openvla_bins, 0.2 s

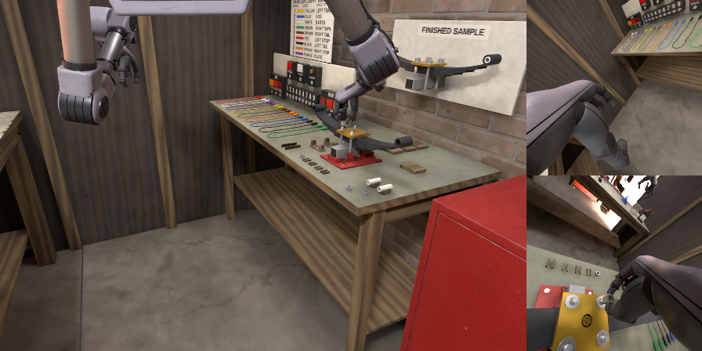R 287 -198 1273, -1 85 53, -99 -7 10, 4, tips 14 33 124, 22 59 125, 5 45 63, -12 43 56, -28 40 51. L -449 -307 1187, 0 91 42, 0 42 -91, 38, tips 15 -10 115, 24 -82 117, 5 -43 74, -11 -40 66, -27 -38 59. Base. Camera 1353, -1 -91 -41

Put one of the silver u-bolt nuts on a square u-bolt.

128 132 129 128 128 128 0 128 128 128 128 128 128 128 128 128 128 128 128 128 128 128 128 128 128 128 128 128 100 128 128 128 128 128 128 128 128 128 128 128 128 128 128 128 128 128 128
